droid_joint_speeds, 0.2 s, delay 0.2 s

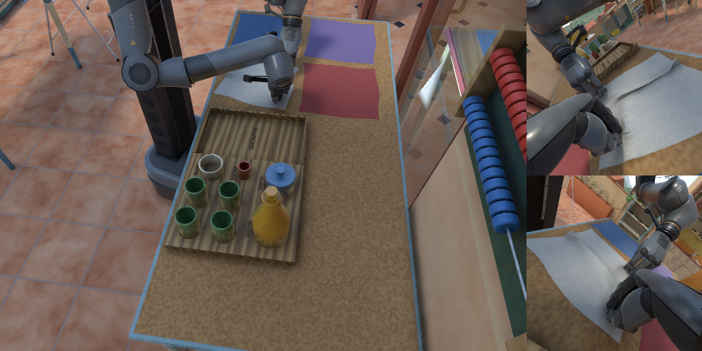R joints 12 32 -30 106 68 -83 -67, 429 -106 16, 0 0 -100, -25 97 0, 0, tips 17 39 123, 24 54 123, 6 58 124, -13 40 67. L joints 9 42 -48 120 47 -57 -21, 395 45 16, -1 0 -100, -26 97 0, 0, tips 17 -40 123, 24 -54 124, 6 -54 124, -13 -41 60. Torso joints 718. Base. Camera 737 -951 836, -22 54 -81, 92 39 0

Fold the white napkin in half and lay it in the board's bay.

[-0.01, 0.03, 0.03, 0.02, 0.02, -0.02, -0.01, 1.00, 0.000, 0.021, -0.010, 0.001, -0.013, -0.003, 0.000, -0.009, -0.005, 0.000, 0.000, -0.005, -0.04, 0.05, 0.02, 0.04, 0.02, 0.02, -0.02, 1.00, 0.000, 0.000, 0.000, 0.000, 0.000, 0.000, 0.000, 0.000, 0.000, 0.000, 0.005, 0.009, 0.000, 0.000, 0.000, 0.00]
